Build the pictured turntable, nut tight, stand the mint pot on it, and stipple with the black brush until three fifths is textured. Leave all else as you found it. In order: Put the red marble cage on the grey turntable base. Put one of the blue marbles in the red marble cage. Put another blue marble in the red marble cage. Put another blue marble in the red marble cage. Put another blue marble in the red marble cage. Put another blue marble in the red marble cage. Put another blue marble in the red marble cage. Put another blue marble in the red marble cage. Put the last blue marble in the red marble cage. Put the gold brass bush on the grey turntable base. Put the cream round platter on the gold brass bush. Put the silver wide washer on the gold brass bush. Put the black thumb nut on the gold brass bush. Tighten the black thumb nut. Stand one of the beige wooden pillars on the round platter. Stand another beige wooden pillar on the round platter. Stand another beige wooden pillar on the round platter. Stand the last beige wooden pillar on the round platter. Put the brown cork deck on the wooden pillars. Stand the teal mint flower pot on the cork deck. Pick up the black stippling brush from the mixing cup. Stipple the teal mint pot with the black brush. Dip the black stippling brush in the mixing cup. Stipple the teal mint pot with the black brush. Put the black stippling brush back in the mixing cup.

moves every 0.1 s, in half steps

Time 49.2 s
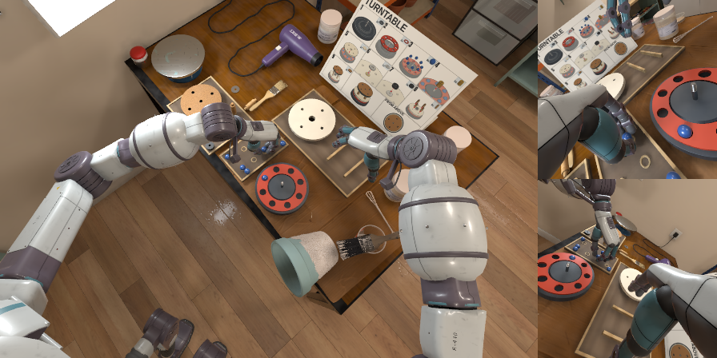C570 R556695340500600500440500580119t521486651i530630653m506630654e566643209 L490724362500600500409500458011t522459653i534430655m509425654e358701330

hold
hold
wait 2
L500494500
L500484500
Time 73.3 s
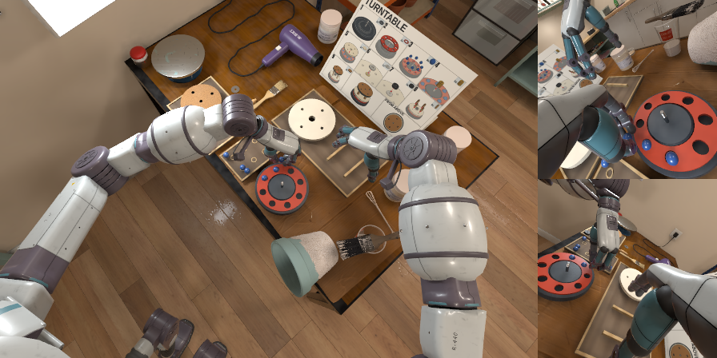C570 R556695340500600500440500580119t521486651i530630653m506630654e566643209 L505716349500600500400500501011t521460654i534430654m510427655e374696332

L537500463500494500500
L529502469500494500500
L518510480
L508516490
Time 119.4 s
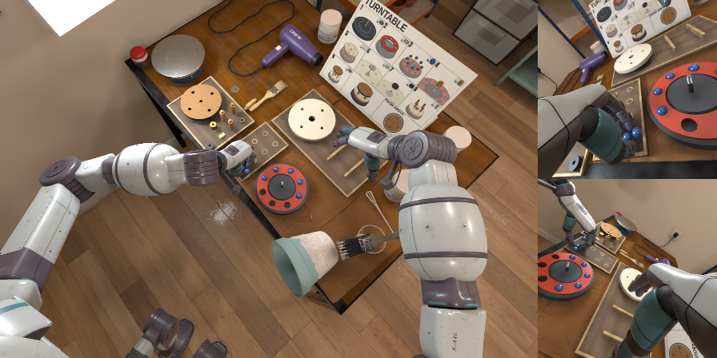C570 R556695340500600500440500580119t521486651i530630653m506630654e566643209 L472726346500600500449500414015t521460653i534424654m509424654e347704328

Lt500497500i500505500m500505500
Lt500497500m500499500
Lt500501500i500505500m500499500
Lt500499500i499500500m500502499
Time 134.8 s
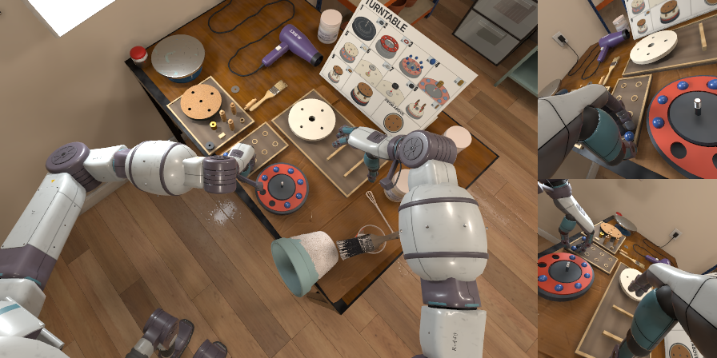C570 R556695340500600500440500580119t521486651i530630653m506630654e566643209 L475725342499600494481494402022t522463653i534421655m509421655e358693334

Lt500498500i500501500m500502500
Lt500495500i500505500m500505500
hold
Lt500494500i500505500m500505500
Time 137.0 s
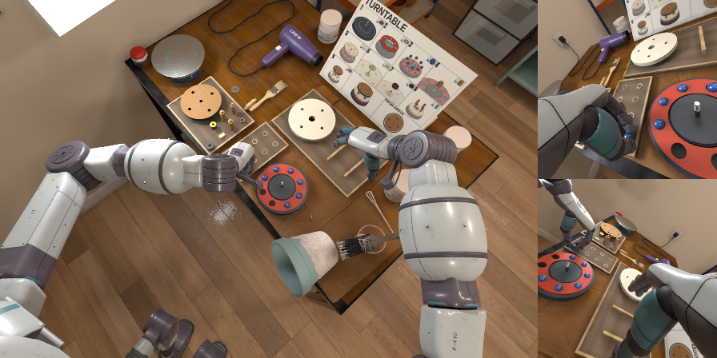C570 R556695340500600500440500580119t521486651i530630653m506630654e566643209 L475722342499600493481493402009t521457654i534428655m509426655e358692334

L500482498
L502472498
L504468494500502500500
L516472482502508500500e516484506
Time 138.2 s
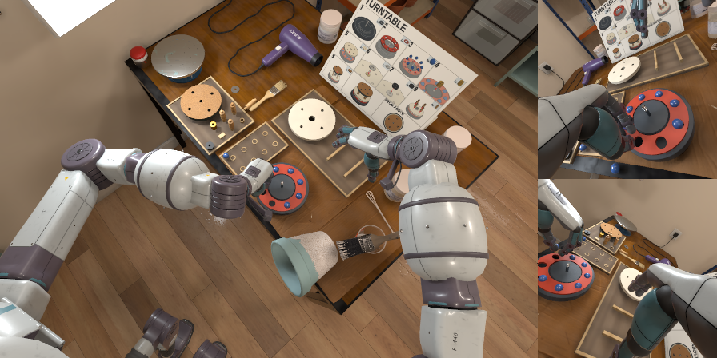C570 R556695340500600500440500580119t521486651i530630653m506630654e566643209 L488716326499600500460499408002t522452652i534430654m509428654e370690335

L506516490t500497501i500506500m500505500
L500516498t500497500m500506500
L500512500t501497499i500503499m500502499
Lt501495499i499503499m500503499
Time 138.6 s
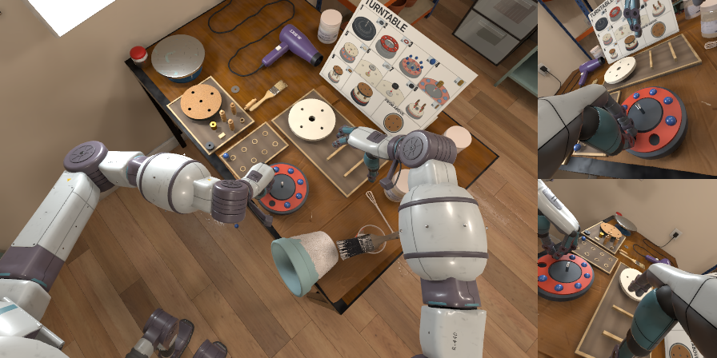C570 R556695340500600500440500580119t521486651i530630653m506630654e566643209 L489719324500600500458500409000t521450653i534436655m509434655e370692334

hold
Lt500495499
Lt500497499i500502499
hold
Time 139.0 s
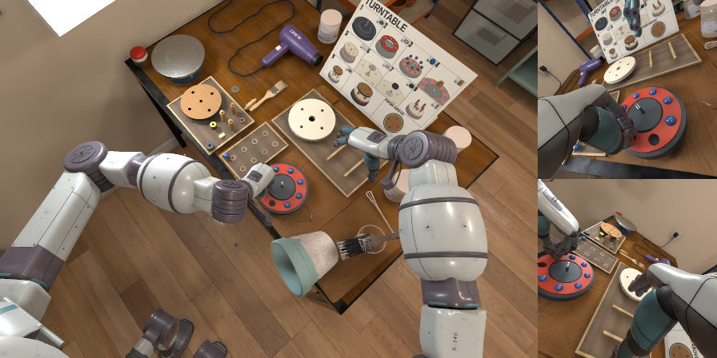C570 R556695340500600500440500580119t521486651i530630653m506630654e566643209 L489719324500600500458500409000t521448653i533436655m509435654e370692334

hold
hold
Lt500496499
hold
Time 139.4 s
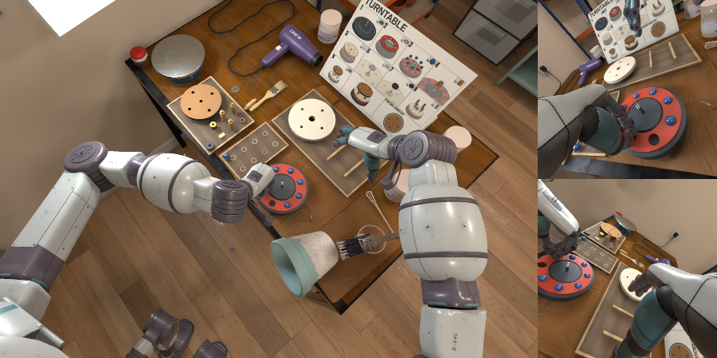C570 R556695340500600500440500580119t521486651i530630653m506630654e566643209 L489719324500600500458500409000t521448653i534436654m509435654e370692334

hold
Lt500497499
hold
hold
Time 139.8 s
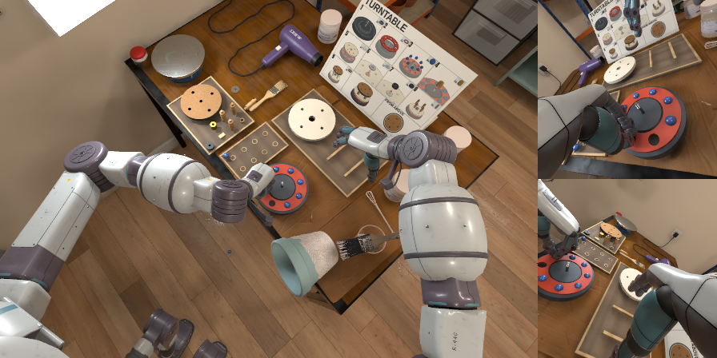C570 R556695340500600500440500580119t521486651i530630653m506630654e566643209 L489719324500600500458500409000t521448653i534436655m509435654e370692334

hold
hold
hold
hold
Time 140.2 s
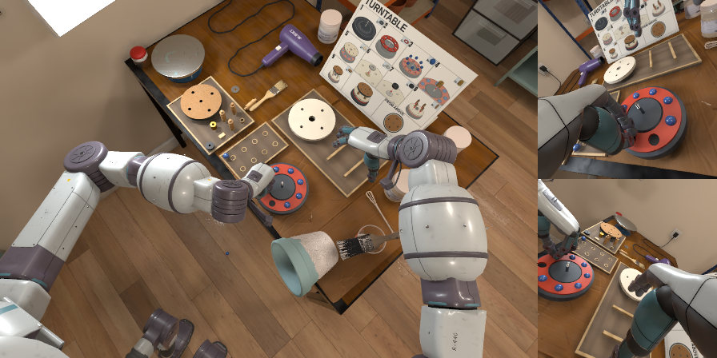C570 R556695340500600500440500580119t521486651i530630653m506630654e566643209 L489719324500600500458500409000t521448653i534436655m509435654e370692334

hold
hold
hold
hold
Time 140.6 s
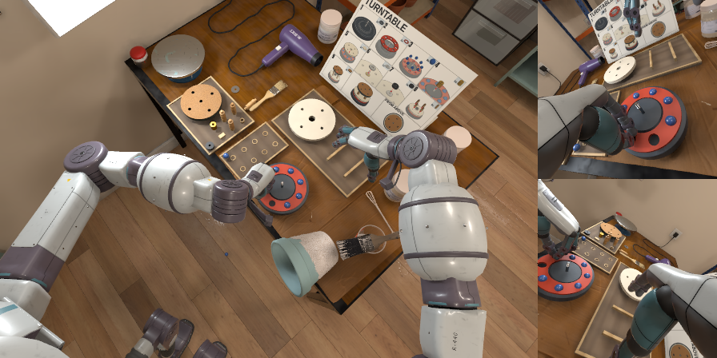C570 R556695340500600500440500580119t521486651i530630653m506630654e566643209 L489719324500600500458500409000t521448653i534436655m509435654e370692334

hold
hold
hold
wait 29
L500490500
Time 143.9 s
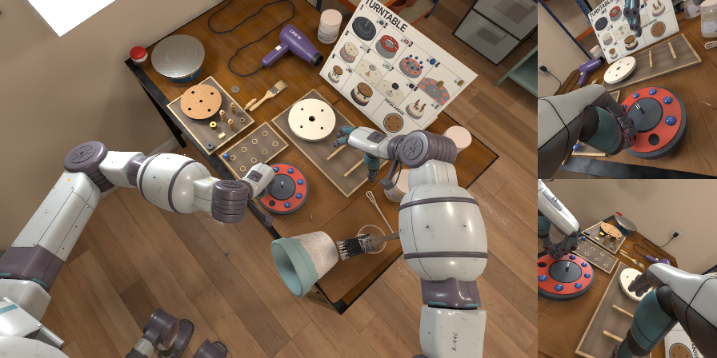C570 R556695340500600500440500580119t521486651i530630653m506630654e566643209 L489719324500600500458500409000t521448653i534436655m509435654e370692334

L500478500t500498499i499501499e504484506
L500460500t500502500i500497500m500498500
L500448500500502500500i500498500m500499500
L494432502498506500500t500505500i500495500m500495500
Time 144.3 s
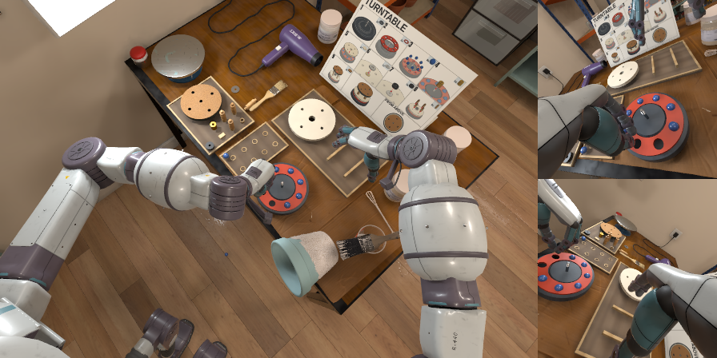C570 R556695340500600500440500580119t521486651i530630653m506630654e566643209 L489711324501600500457500410000t521450653i534434654m509433654e371688335

L486424504496510500500t500502500i500498500m500498500e490460514
L468436511494520500500t500505500i500495500m500496500
L454460513492532500500t500507500i500494500m500494500
L444478519490538498500t500510500i500491500m500491500
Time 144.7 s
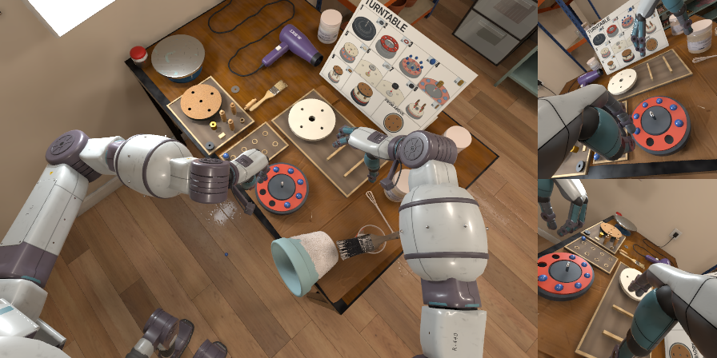C570 R556695340500600500440500580119t521486651i530630653m506630654e566643209 L482699326500600496443497418008t521456653i534428654m509428654e364682337

L444484519488538496500t500508500i500492500m500492500
L444490519488538498500
L444490517488538498500e410492490
L442492517488538498500
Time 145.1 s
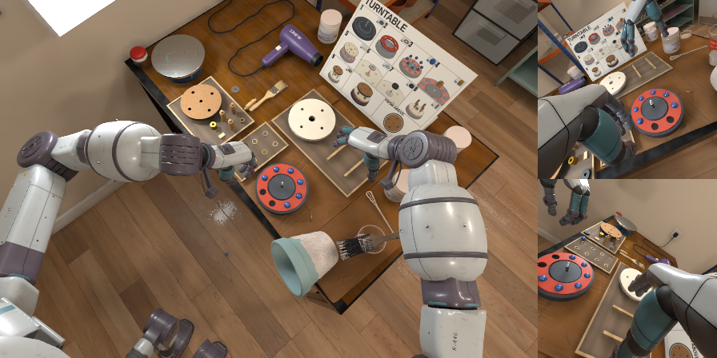C570 R556695340500600500440500580119t521486651i530630653m506630654e566643209 L471697329499599489423492436020t521462653i534421654m509421654e346681337

L442488517488538496500
L442490517488538496500
L444488519488538498500
L444490519488538498500
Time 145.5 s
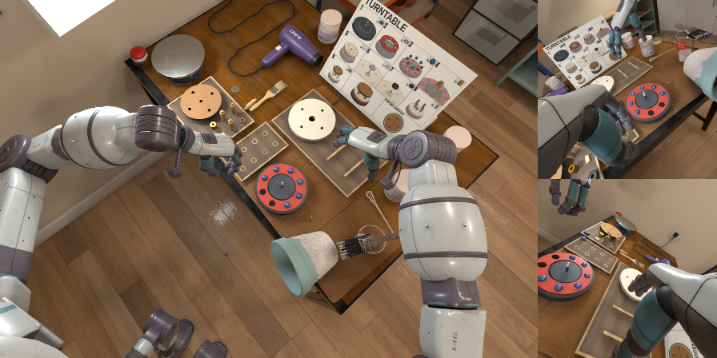C570 R556695340500600500440500580119t521486651i530630653m506630654e566643209 L460694332497598482409490459021t521462653i534421654m509421654e332680334

L444490517488540498500
L442490517488538498500
L442488515488538498500
L444488515488538498500
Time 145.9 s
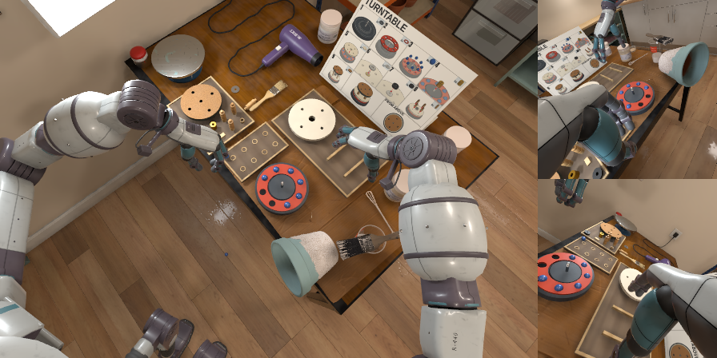C570 R556695340500600500440500580119t521486651i530630653m506630654e566643209 L448691335493597477402489486021t521462653i534421654m509421654e323679331

L446488515488540498500e478494495
L446490515486540498500
L446488515488538498500
L446488515488538500500
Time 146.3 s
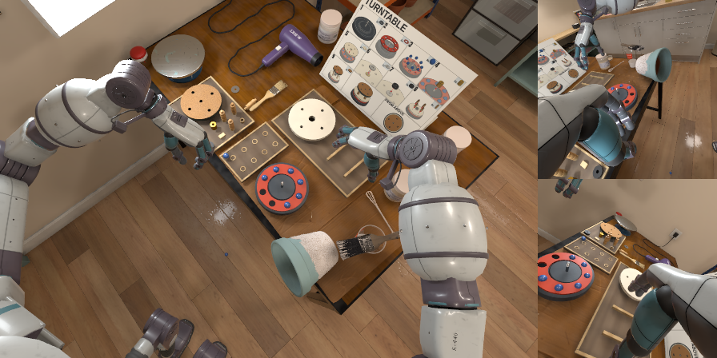C570 R556695340500600500440500580119t521486651i530630653m506630654e566643209 L437689338488595472401492513021t521462653i534421654m509421654e319679330

L446488515488538500500
L446490517488540500500
L446490517488540500500
L446488517490538500500
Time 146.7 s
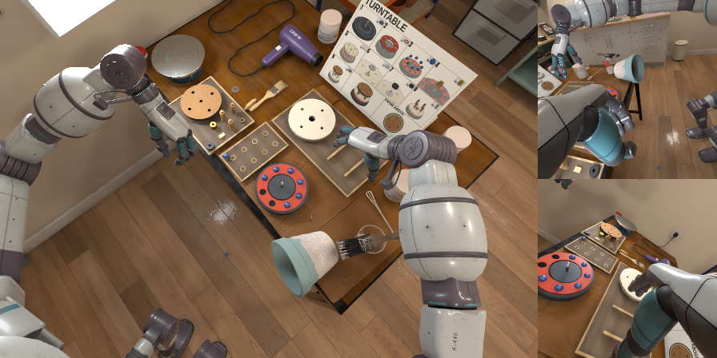C570 R556695340500600500440500580119t521486651i530630653m506630654e566643209 L428686340482594470407494537021t521462653i534421654m509421654e320679330

L446490515490538500500e510492506
L450490515490536502500
L456492513490534502500e508482508
L464494509492528502500e502478506
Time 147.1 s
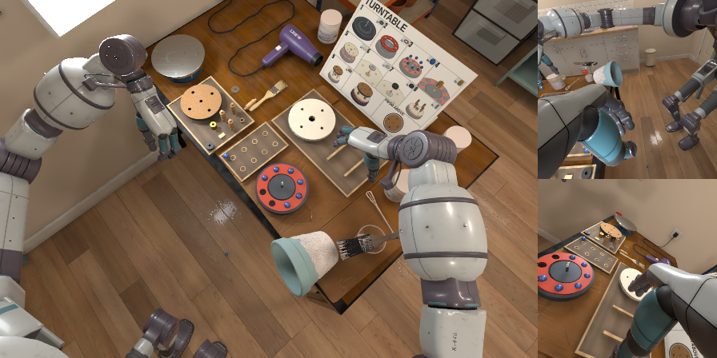C570 R556695340500600500440500580119t521486651i530630653m506630654e566643209 L417684343475592469419498559021t521462653i534421654m509421654e321677331

L470494507494522500500e498476504
L478496505496514500500e498480504
L486498504496510502500
L492500502e500490502
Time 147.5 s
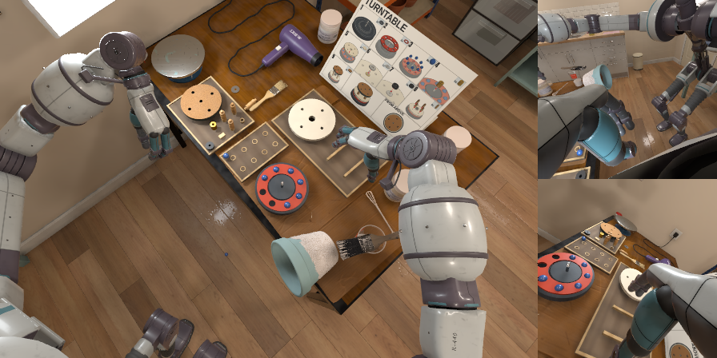C570 R556695339500600500440500580119t521486651i530630653m506630654e566643209 L412683344472591469426500568021t521462653i534421654m509421654e320673332

hold
L500500500
hold
hold
hold
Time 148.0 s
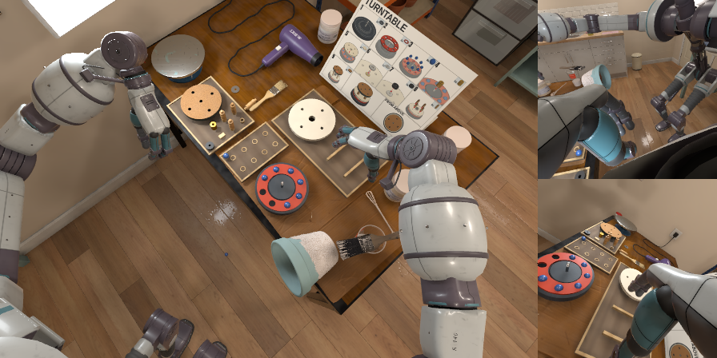C570 R556695340500600500440500580119t521486651i530630653m506630654e566643209 L412683344471590469427500568021t521462653i534421654m509421654e321672332

hold
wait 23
L504504502502498498500
L512506504504494498500
L520512506508488498500
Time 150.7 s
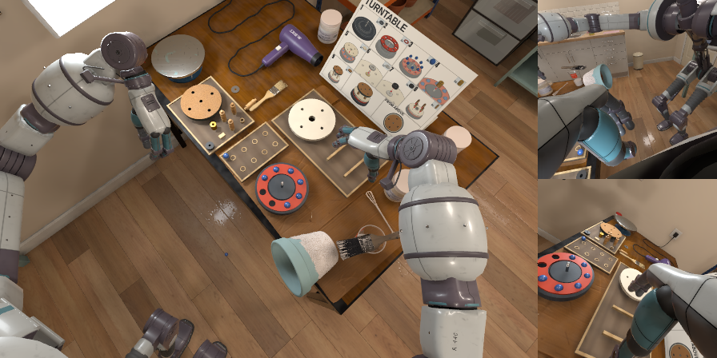C570 R556695340500600500440500580119t521486651i530630653m506630654e566643209 L413684345472591469426500567021t521462653i534421654m509421654e320673332

L526514507510484498500
L532520511512480496500
L538524511512476494500
L542530513514474494500
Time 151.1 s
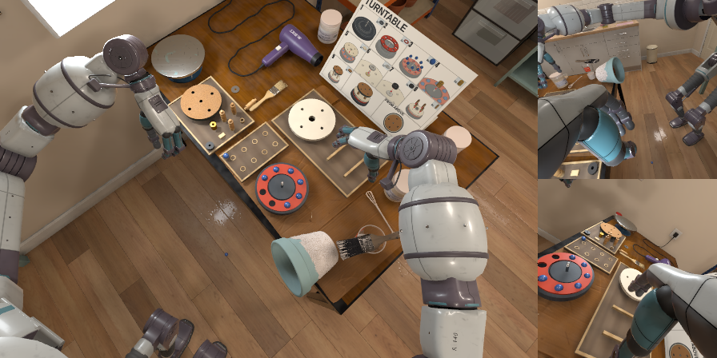C570 R556695340500600500440500580119t521486651i530630653m506630654e566643209 L420688347478594473417497556021t521462653i534421654m509421654e320674331

L546532513516472494500
L550532513516472492500
L550530515516470492500e488504496
L548530515518470492500
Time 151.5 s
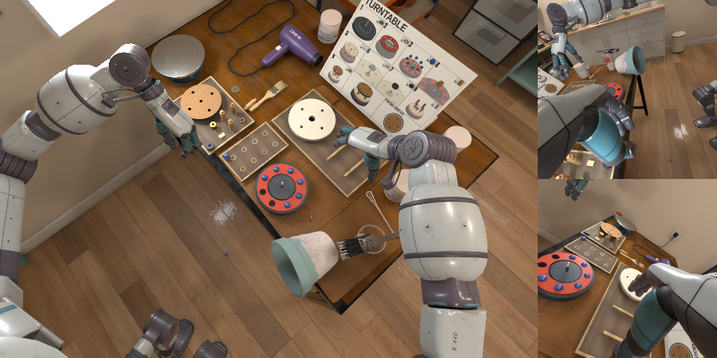C570 R556695340500600500440500580119t521486651i530630653m506630654e566643209 L429693349485596478409496541021t521462653i534421654m509421654e319675331

L546532515518472492500
L548532513518472492500
L548532513516472494500
L548530511516470494500
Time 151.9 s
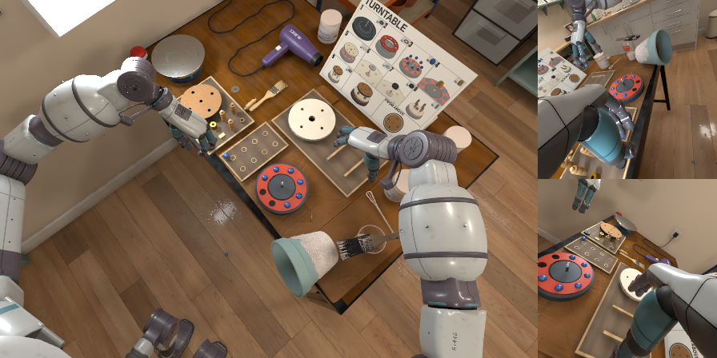C570 R556695340500600500440500580119t521486651i530630653m506630654e566644209 L440700353493599488402496520021t521462653i534421654m509421654e318677330

L548532513516470492500
L550538513518472492500
L550546513516476494500
L544554511510484496500
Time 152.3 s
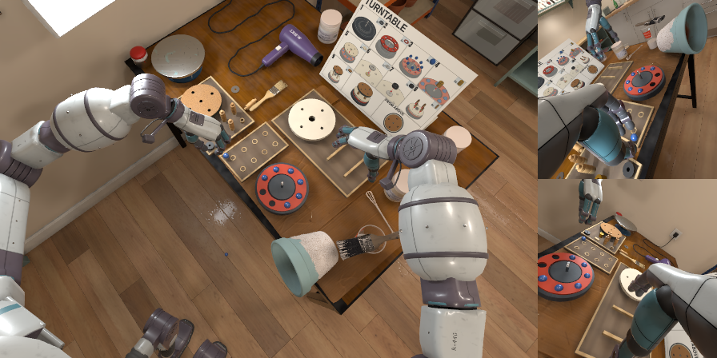C570 R556695340501600500440500580119t521486651i530630653m506630654e566644209 L450708356499600498400499500021t521462653i534421654m509421654e320680330

L534558511e516522500
L524552509502498498500
L518540506
L510528502
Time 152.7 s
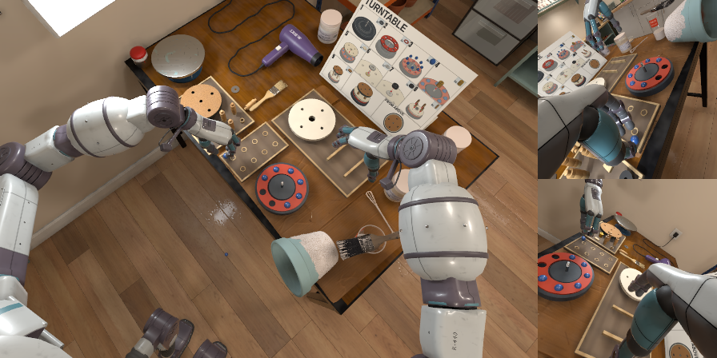C570 R556695340500600500440500580119t521486651i530630653m506630654e566643209 L456718358500600499400500497021t521462653i534421654m509421654e323684330

L506518502
hold
L502502502
hold
hold
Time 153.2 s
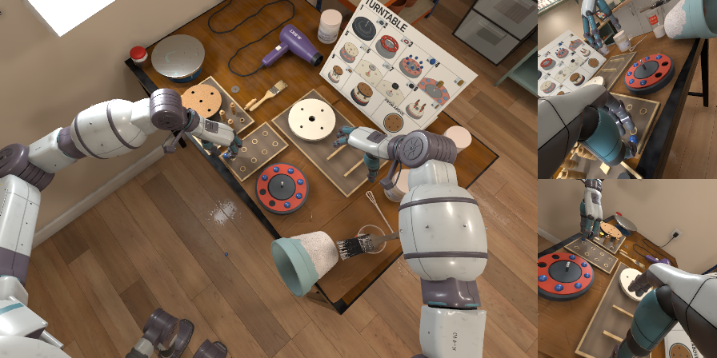C570 R556695340500600500440500580119t521486651i530630653m506630654e566643209 L457720358500600500400500497021t521462653i534421654m509421654e324686330

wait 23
L500502500
L500506500
L498510500
L498512500
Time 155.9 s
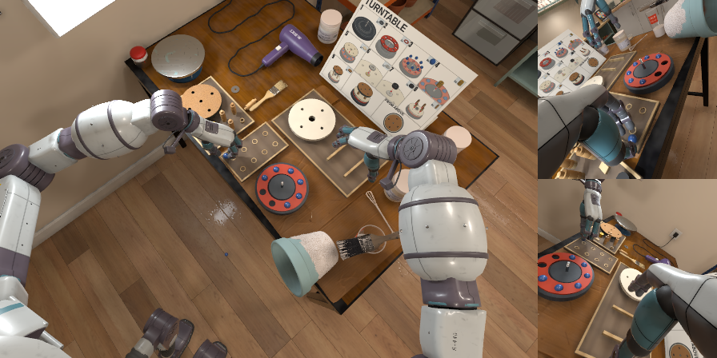C570 R556695340500600500440500580119t521486651i530630653m506630654e566643209 L457721358500600500400500497021t521462653i534421654m509421654e324686330

L498514500
L500516498
L500516498
L500512500
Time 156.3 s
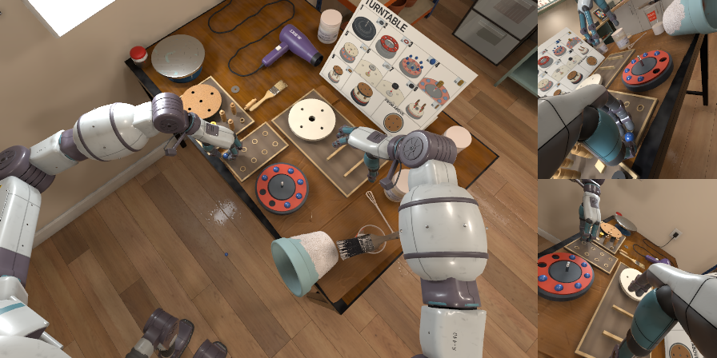C570 R556695340500600500440500580119t521486651i530630653m506630654e566643209 L456724358500600500400500497021t521462653i534421654m509421654e324687329

L500506500
L500504500
Lt500498500m500501500
Lt500495500i500504500m500505500
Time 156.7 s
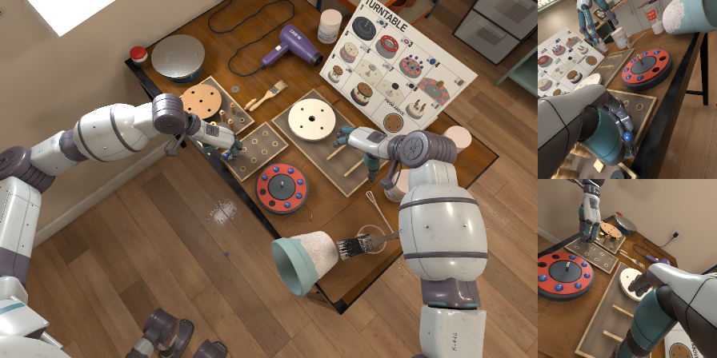C570 R556695340500600500440500580119t521486651i530630653m506630654e566643209 L456725358500600500400500497020t521462653i534421654m509422654e324688329

hold
L500500500t500495500m500505500
Lt500501500i500504500m500505500
Lt500501500i500504500m500505500
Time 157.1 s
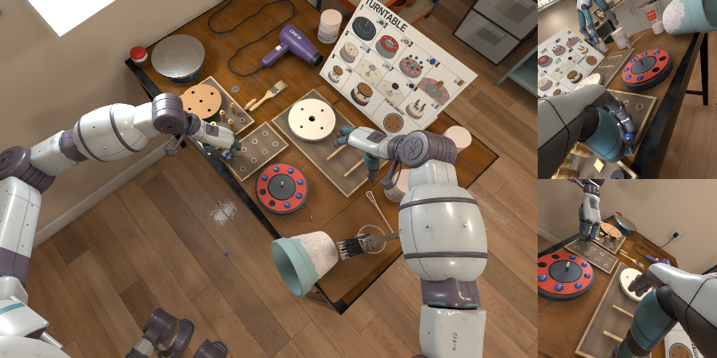C570 R556695340500600500440500580119t521486651i530630653m506630654e566643209 L456725358500600500400500497012t521459653i534426654m509428655e323688329

Li500504500m499500500
Lt500496499i500499500m500500499
Lt501494499i499499500m500501499
hold
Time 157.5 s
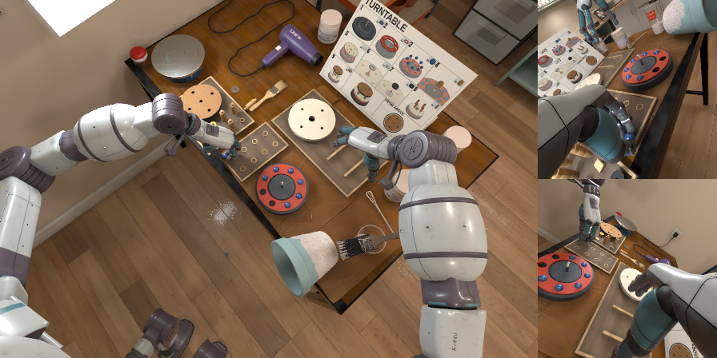C570 R556695340500600500440500580119t521486651i530630653m506630654e566644209 L456725358500600500400500497011t521459653i534426655m509428654e324688329

L500500500i500501500
L500496500t500496499i500502499
L500492500
L500490500
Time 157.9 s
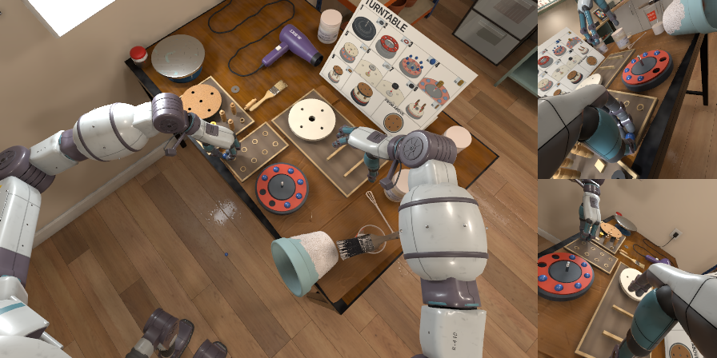C570 R556695340500600500440500580119t521486651i530630653m506630654e566644209 L456724358500600500400500497009t521458653i534426654m509429654e323687329

L500490500
Lm500501500
hold
hold
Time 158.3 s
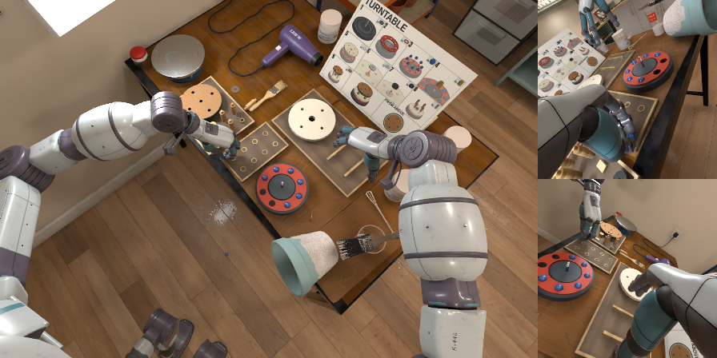C570 R556695340500600500440500580119t521486651i530630653m506630654e566643209 L456723358500600500400500497006t522455652i533427654m509430654e324687329

Lt500500501i500500501m500502501
Lt500498501i500502501m500504501
Lt500497501i500503501m500505500
L502500500t500495500i500505500
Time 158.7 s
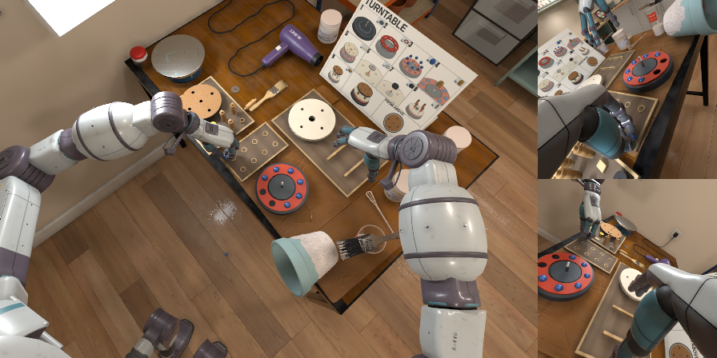C570 R556695340500600500440500580119t521486651i530630653m506630654e566643209 L456723358500600500400500497002t522454654i534429655m509433655e324687329

L506502502t500499499i500501499m500502499
L512502506t500496499i500502499m500502499
L520502510
L526502511t501497499
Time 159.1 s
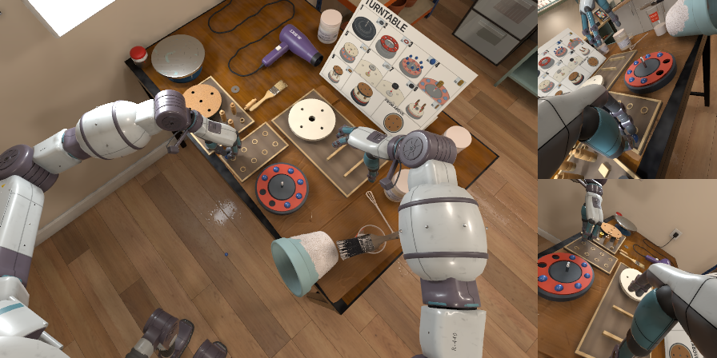C570 R556695340501600500440500580119t521486651i530630653m506630654e566643209 L459722360500600500400500497000t521451653i534431654m509435654e326687330

L532504513
L536504515t501498500i500501500m500502500
L540504515t501498500e540498511
L538502515
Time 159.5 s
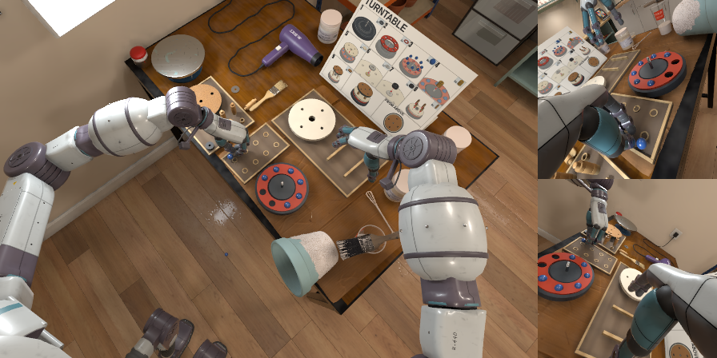C570 R556695340501600500440500580119t521486651i530630653m506630654e566643209 L467723363500600499400500497000t522450653i534432654m509436655e333688332

L536500515t500498499i500501500
L530502511
L522504509
L514506506
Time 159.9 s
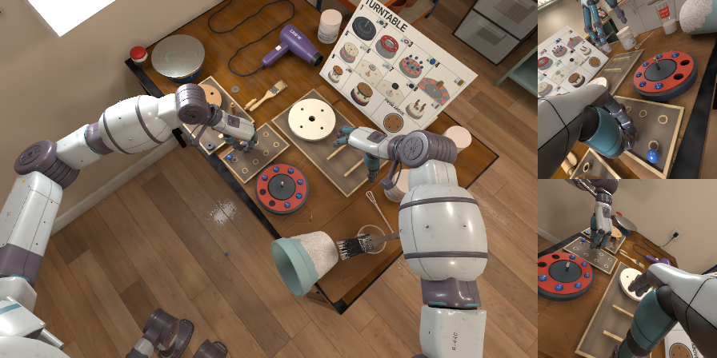C570 R556695340500600500440500580119t521486651i530630653m506630654e566643209 L472724365500600499400500497000t522450652i534432654m509436655e340688333

L506506504
Lt500499500m500500499
Lt500505501i500495500m500494500
Lt500512501i500489501m501486501
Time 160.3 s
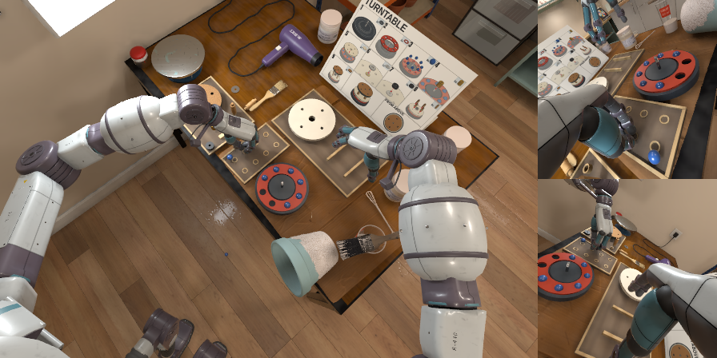C570 R556695340500600500440500580119t521486651i530630653m506630654e566643209 L472724365500600500400500497000t522450653i534432654m509435654e341689333

Lt500514500i500488500m500485500
Lt500511500i500491500
hold
hold
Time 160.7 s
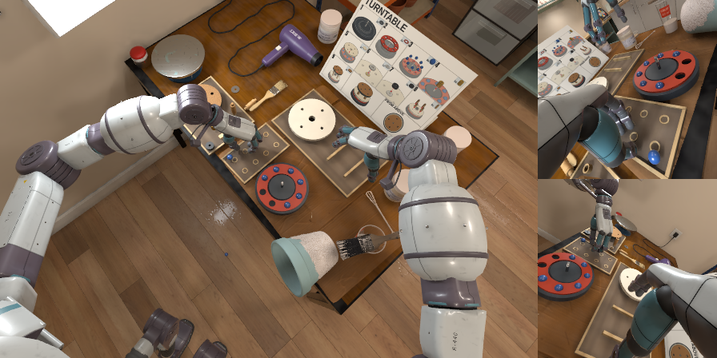C570 R556695340500600500440500580119t521486651i530630653m506630654e566643209 L472724365500600500400500497023t522464653i534420654m510420654e341689333

hold
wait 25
L500494500
L500486498
L498476498500496500500
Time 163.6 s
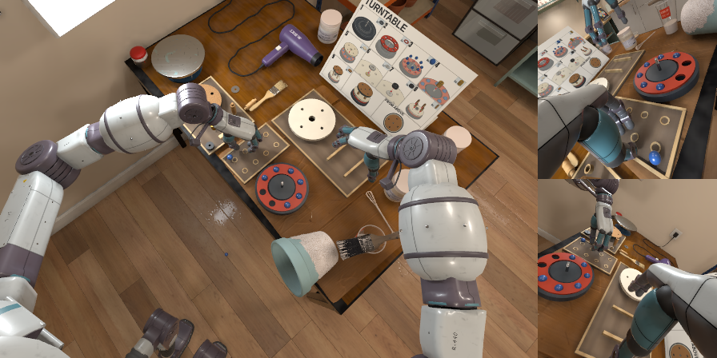C570 R556695340500600500440500580119t521486651i530630653m506630654e566643209 L472723365500600500400500497024t522465653i534419654m509420654e341688333

L494472496500492500500
L488478494500484500500
L484488488500476500500
L482494486500472500500
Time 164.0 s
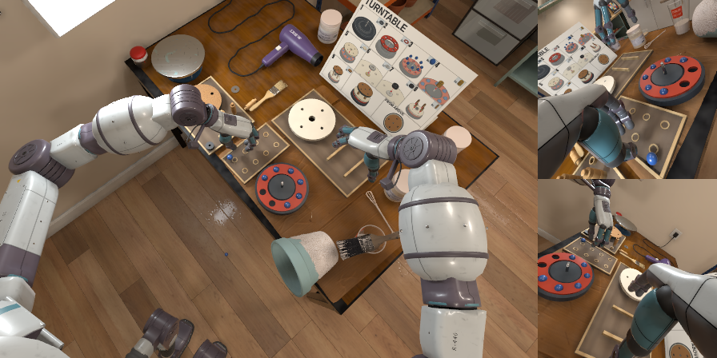C570 R556695340500600500440500580119t521486651i530630653m506630654e566643209 L470719364500600500401500486024t522465653i534419654m509420654e337687333

L480494484500470500500
L480494484500470500500
L480494484500470500500e472492495
L480494486502470500500
